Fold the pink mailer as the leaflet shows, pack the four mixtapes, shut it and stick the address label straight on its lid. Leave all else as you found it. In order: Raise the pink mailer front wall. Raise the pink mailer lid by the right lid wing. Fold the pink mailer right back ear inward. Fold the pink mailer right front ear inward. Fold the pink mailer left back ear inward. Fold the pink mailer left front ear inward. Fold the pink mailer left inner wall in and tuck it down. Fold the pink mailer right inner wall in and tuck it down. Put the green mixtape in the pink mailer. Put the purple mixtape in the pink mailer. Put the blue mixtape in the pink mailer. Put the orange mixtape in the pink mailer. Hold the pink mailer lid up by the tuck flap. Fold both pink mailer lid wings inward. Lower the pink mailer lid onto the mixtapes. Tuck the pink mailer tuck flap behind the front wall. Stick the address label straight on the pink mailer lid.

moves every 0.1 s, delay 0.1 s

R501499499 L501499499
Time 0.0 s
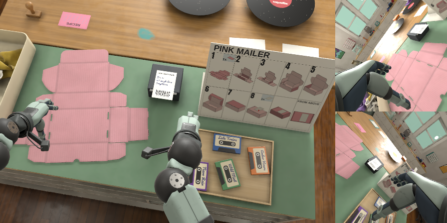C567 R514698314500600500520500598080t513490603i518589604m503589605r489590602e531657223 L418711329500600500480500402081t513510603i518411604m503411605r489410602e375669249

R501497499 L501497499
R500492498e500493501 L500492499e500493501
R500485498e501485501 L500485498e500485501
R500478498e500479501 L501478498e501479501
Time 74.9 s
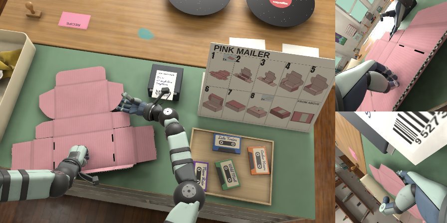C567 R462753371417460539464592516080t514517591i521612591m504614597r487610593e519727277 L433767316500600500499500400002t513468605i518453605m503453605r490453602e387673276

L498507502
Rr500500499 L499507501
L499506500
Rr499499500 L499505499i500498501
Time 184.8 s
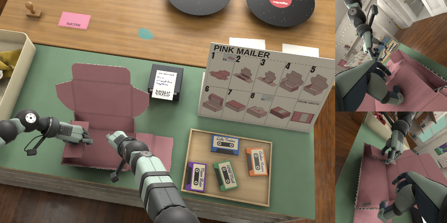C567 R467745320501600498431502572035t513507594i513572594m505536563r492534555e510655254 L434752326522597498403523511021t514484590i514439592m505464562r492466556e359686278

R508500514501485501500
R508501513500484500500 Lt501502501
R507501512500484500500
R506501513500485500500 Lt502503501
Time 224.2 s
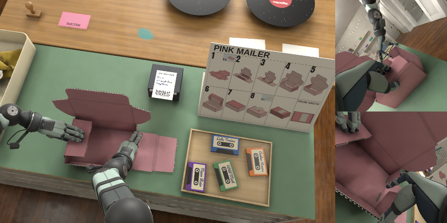C567 R470758316499600498526502597080t503476596i517558608m504626589r485619585e485653256 L419755331529596496405530514045t514469604i516412605m504409605r489410602e352693278

hold
Rm501497503
Rm500498502
Rm499499501
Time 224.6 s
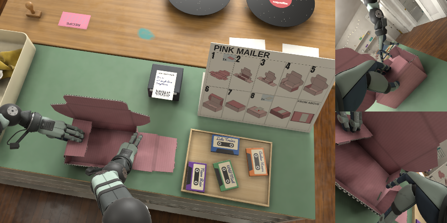C567 R470758315500600499526501597080t503476596i517558609m504625590r485619585e485653256 L419755331529596496405530514045t514469604i516412605m503409605r489410602e352693278

Rm498500500
R501503499501500500500
R501503499503500499500m499500499
R500502499m500499500
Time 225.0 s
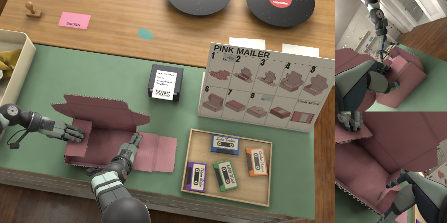C567 R470759315500600501526499597080t503476596i517559609m502626588r485619585e484654257 L419755331529596496405530514045t514469604i516412605m504409605r489410602e352693278

Rm502499501
Ri500504500m503498503
Rm504497503
Rt500501500m502498502
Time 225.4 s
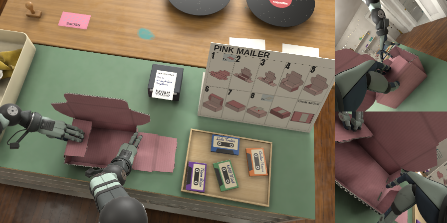C567 R470759315501600502526498597080t503476596i517559609m504626588r485619585e483654257 L419755331529596496405530514045t514469604i516412605m503409605r489410602e352693278

Rt500506503m500500501
Rt501513506m499501500
Rt502511505m499500500
Rt501513505m499502498
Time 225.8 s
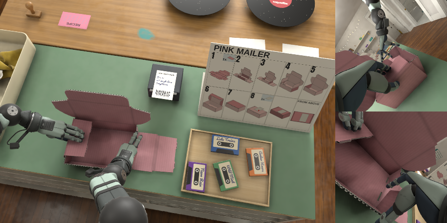C567 R470759315501600502526498597080t503484599i517559609m504628587r485619585e483654257 L419755331529596496405530514045t514469604i516412605m503410605r489410602e352693278

Rt501512504m498503496
Rt502510503m498503496 Lt501497499m500502501
Rt502507502m498503496 Lm500503501
Rt502506501i501504500m499503496
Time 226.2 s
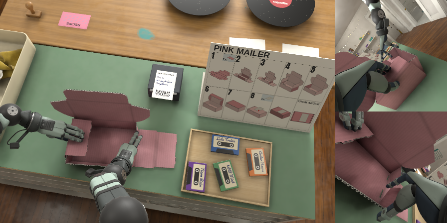C567 R470759315501600501526499597080t504494603i517559609m502630585r485619585e483654257 L419755331529596496405530514044t514468604i516412605m503410606r489410602e352693278

Rt502506502m501503496
Rt502506502m502501499
Rt502506501i500504500 Lm501503501
Rt502507501m501499501
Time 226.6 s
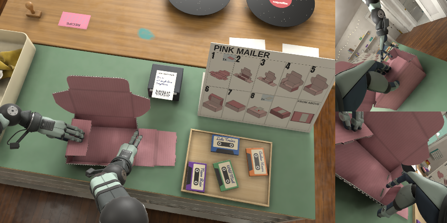C567 R470759315500600501526499597080t505500604i518560609m504631583r485619585e483654257 L419755331529596496405530514044t514468604i516412605m503410606r489410602e352693278

Rt502502500m500499501
Rt503487497i500504500m500498502
Rt501481495m500497503
Rt499482495m500496504
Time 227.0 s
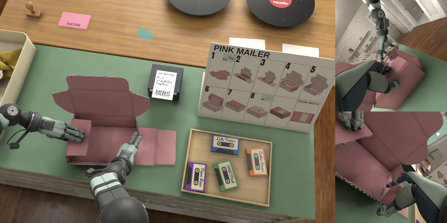C567 R470759315500600501526499597080t508493603i518561609m504629585r485619585e483654257 L419755331529596496406530514043t514468603i516413605m503410606r489410602e352693278

Rt497487495i500504500
Rt497493497m500498502
Rt497496498i500504500
Rt498498499i500504500
Rt499498499m500498502
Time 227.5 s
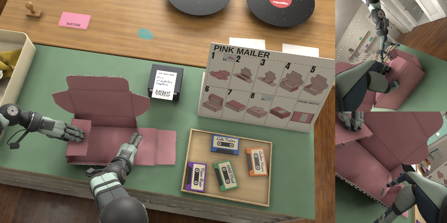C567 R470759315500600501526499597080t504480598i517563609m504626588r485619585e483654257 L419755331529596496405530514043t514467603i516413605m503410606r489410602e352693278

Ri501504500m500498503
Ri501504500m499497503
R501500499i500504499m499497503
Ri500504500
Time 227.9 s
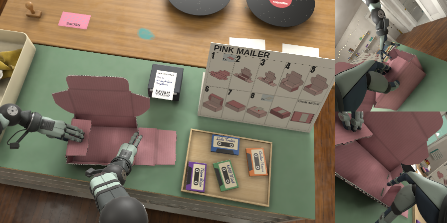C567 R470759315501600502526498597080t503479598i518568609m503625589r485619585e483654257 L419755331529596496405530514043t514467603i516413605m503410606r489410602e352693278

Ri500504500m500498502
Rm501498501
Ri500504499m502499500
R501501499i500504499m503500499
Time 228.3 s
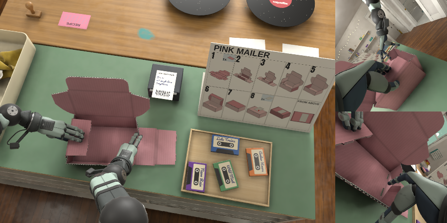C567 R470759315501600502526498597080t503479598i518572608m503625590r485619585e483654257 L419755331529596496405530514043t514467603i516413605m503410606r489410602e352693278

Ri500504499m503501499
Ri501507499m503500501
Ri501508499m499500501
Rt499499499i501508498m498500500
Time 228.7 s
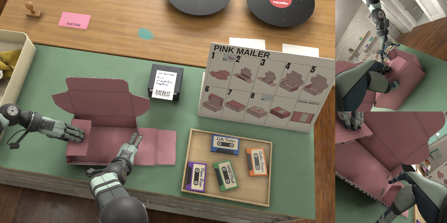C567 R470760315501600501526498597080t503479598i519578607m506625589r485619585e483654257 L419755331529595496406530514043t515467603i516413605m504410606r489410602e352693278

R501497500501499500500
R501494501503499500500t499499499i500504499
R502493503503499499500i500504499
R502495505502498499500
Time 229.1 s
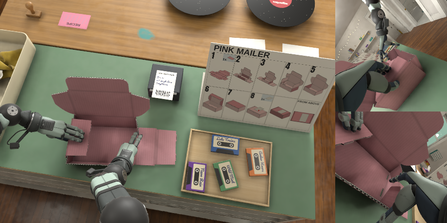C567 R470758316501600504525496597080t502478597i519583606m504625589r485619585e483653256 L419755331529596496405530514043t515467603i516413605m504411606r489410602e352693278

R504498507502498500500i500504499
R506500508501498500500i500504499
R506500507500498500500
R504500503i500504499
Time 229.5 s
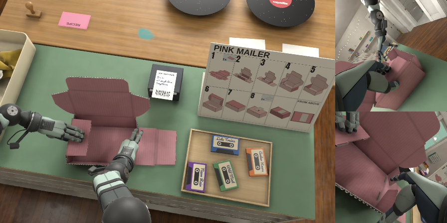C567 R472757320501600505521494598080t502478596i519588605m504625589r485619585e486654257 L419755331529596496405530514043t515467603i516413605m504411606r489410602e352693278

Ri500504498
hold
Ri501504498
Ri501504498
hold
R500499499
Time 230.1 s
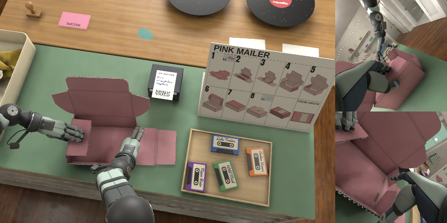C567 R472757320501600505521494598080t502478596i520590604m504625589r485619585e486654258 L419755331529596496405530514043t515467603i516413605m504411606r489410602e352693278

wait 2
R500499499
hold
Rt502499500i500502499
R500502500501500500500
R500505501502501500500t501500500
Rt499500500i500502499
R501501500t498501500m499500501
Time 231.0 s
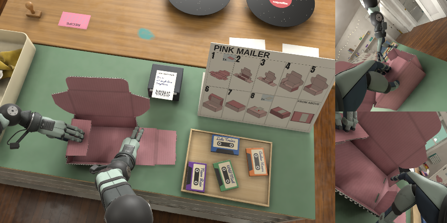C567 R472759320501600507522493597080t503476596i519589604m504626588r485619585e485655258 L419755331529596496405530514043t515467603i516413605m504411606r489410602e352693278

Rt499501500i500502499m499499501
Rt499501500i500502499
Rt501502501i498502499m500497503r500499501
Rt503507504m500497503
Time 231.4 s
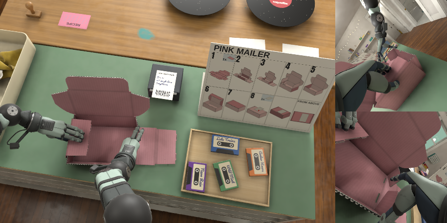C567 R472759320501600507522493597080t502477596i519586605m503626589r485619585e485655259 L419755331529596496405530514043t515467603i516413605m504411606r489410602e352693278

Ri499502499m501496503
Rm501497503
hold
Ri500502499m500499501
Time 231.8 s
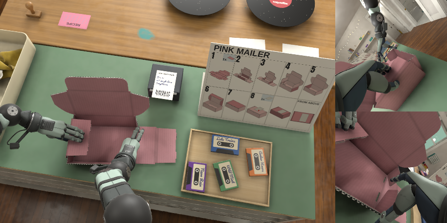C567 R472759320502600507522493597080t504481598i517585606m504624591r485618586e485655258 L419755331529596496405530514043t515467603i516413605m504411606r489410602e352693278

hold
Rt502503502m500498501
Ri500502500m500498502
Rt501502502
Ri500502499
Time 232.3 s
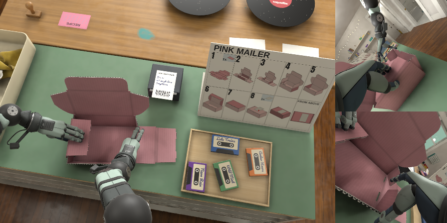C567 R472759320501600507522493597080t504482599i517585606m504624591r485618586e485655259 L419755331529596496405530514043t515467603i516413605m504411606r489410602e352693278

Ri500503499
Ri500501500
Lt500499500
R500501498499500500500 Lt500499499
R500502498498500500500
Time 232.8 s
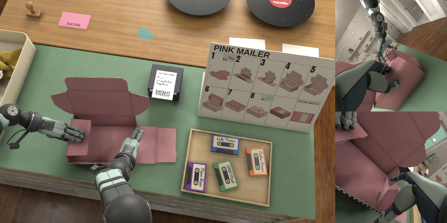C567 R472759320501600507522493597080t504482599i517587605m503623591r485618586e485655258 L419755331529596496405529514043t515467603i516413605m504411606r489410602e352693278

R500502498498500501500
Rt500502501i500503499 Lt500498499
Rt499504501 Lt500496498
R501501499499500500500t499505502
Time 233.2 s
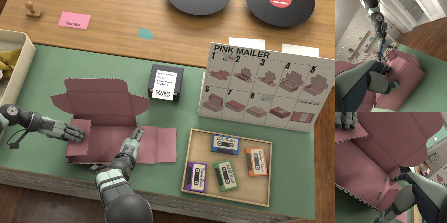C567 R472759320501600506522494597080t504483600i517588605m503624590r485618586e485655259 L419755331529596496405529514043t515467603i516413605m504412607r489410602e353693278

hold
Rt501503502
R500502499
Rt501501501
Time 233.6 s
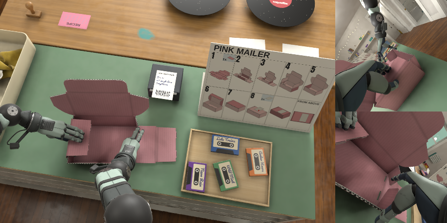C567 R472759320501600506522494597080t504486601i517589604m503624590r485618586e485655259 L419755331529596496405529514041t515466602i516413605m504412607r489410602e353693278

Rm500498502
Rt502501501
hold
Rt501502501i500497501m501495504
Rt502513503m501488509
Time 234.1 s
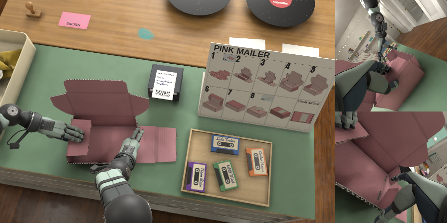C567 R472759320501600506522494597080t504486601i517589604m502624590r485618586e485655259 L419755331529596496405529514041t515466602i516413605m504412607r489410602e353693278

Rt503516503
Rm501492507
Rt502507501m502497503
Rt502505501m501494504
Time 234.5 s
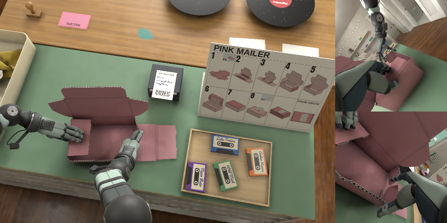C567 R472759320501600506522494597080t507500604i517586605m503617597r485618586e485655259 L419755331529596496405530514040t515465601i516413605m504412607r489410602e353693278

Rm501492505
hold
Rm500495503
hold
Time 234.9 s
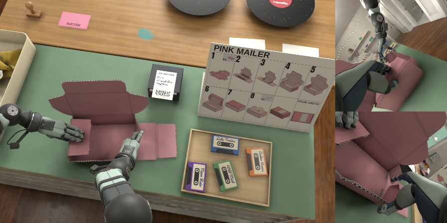C567 R472760320501600505522495597080t508503604i517586605m504609601r485618586e485655259 L419755331529596496405529514040t515465601i516413605m504412607r489410602e352693278

hold
hold
R501492496
R500484494499499500500
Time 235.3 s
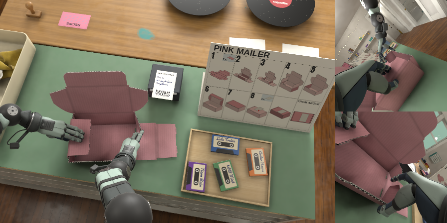C567 R472759320501600505522495597080t508503604i517586605m504608602r485618586e485654258 L419755331529596496405530514040t515465601i516413605m504412607r489410602e352693278

R499480497497498501500
R499482502495496501500
R500489503
hold
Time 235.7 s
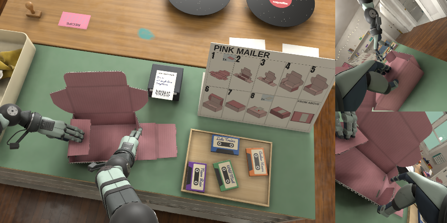C567 R472752320500600500518500598080t508503604i517586605m504608602r485618586e489651254 L419755331529596496405529514040t515465601i516413605m504412607r489410602e352693278

R500499499
hold
Rt498494500m500507495r500501499
Rt497491499m500514490
Rt497490498m500514489
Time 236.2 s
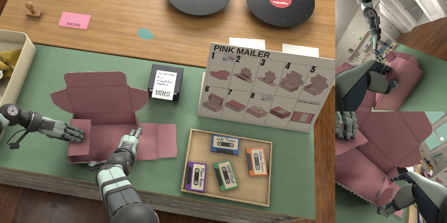C567 R472752319500600500518500598080t506498604i517586605m504615598r485619585e489651253 L419755331529596496405530514040t515465601i516413605m504412607r489410602e352693278

Rt498491498m500510492
Rt499493498m500505495
Rm500503498
hold
hold
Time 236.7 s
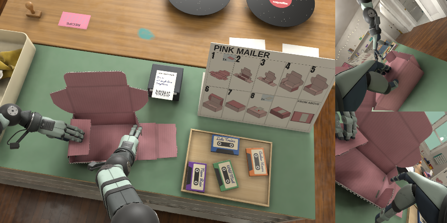C567 R472752319500600500518500598080t504489602i517586605m503626589r485619585e489651253 L419755331529596496405530514040t515465601i516413605m504412607r489410602e352693278

hold
hold
R502501505498499501500
R504503511497497501500
R505504514496497501500
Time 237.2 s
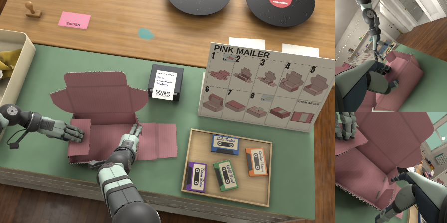C567 R472752322499600498516502599080t504488602i517586605m503626589r485619585e491652255 L419755331529596496405530514040t515465601i516413605m504412607r489410602e352693278

R505504514496497500500
R504503512496497500500
R504503511497497501500
R503502506498498501500
